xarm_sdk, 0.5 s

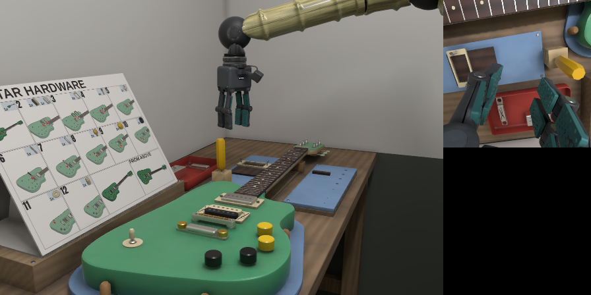R 818 -536 168, 1 0 -100, 53 85 0, 49. Base. Camera 469 568 379, 32 -92 -24, -94 -33 0
arm.set_servo_cartesian([817.9, -535.7, 167.6, 179.7, 0.6, 147.8])
arm.set_gripper_position(368)
base.move(0.0, 0.0, 0.0)

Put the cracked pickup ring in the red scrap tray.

arm.set_servo_cartesian([786.5, -394.7, 169.2, 179.8, -0.1, 120.7])
arm.set_gripper_position(603)
base.move(-0.1, 0.0, 0.0)
